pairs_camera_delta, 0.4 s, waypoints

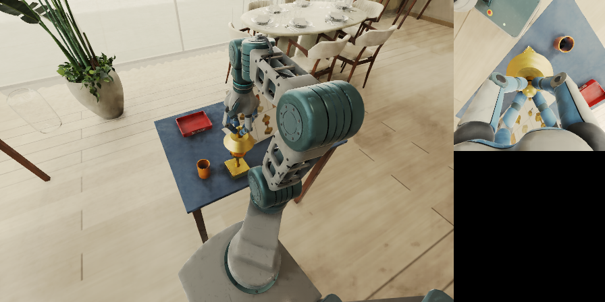R 47 -83 689, 0 64 77, -43 -69 58, 19, tips 0 -18 157, 19 0 157, 0 20 157, -20 0 157. Base. Camera 743, 0 -64 -77

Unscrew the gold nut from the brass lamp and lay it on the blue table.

position x=-1 y=-1 z=+0 rotation rx=+0.0 ry=-32.9 rz=-39.3 grip=-14 thumb thumb_x=+0 thumb_y=+14 thumb_z=-7 index index_x=-22 index_y=+0 index_z=-12 middle middle_x=+0 middle_y=-20 middle_z=-11 ring ring_x=+22 ring_y=+0 ring_z=-12 | base forward=+0 left=+0 turn_left=+0.0
